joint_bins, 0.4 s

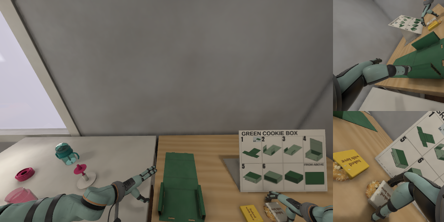R joints 1 32 19 108 70 -86 9, 419 -419 780, -1 0 -100, 98 19 -1, 77, tips 12 -6 105, 18 84 106, 4 84 105. L joints 30 70 -53 135 19 -44 71, 410 152 857, 30 -22 -93, -75 55 -37, 81, tips 68 -26 87, 22 -120 81, 4 -129 86. Torso joints 231. Base. Camera 161 11 1382, 87 11 -48, 12 -99 -2

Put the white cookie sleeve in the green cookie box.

128 127 128 125 126 131 125 236 128 130 128 128 126 128 128 126 128 128 128 128 128 128 128 128 255 128 128 128 128 128 128 128 128 128 128 128 128 128
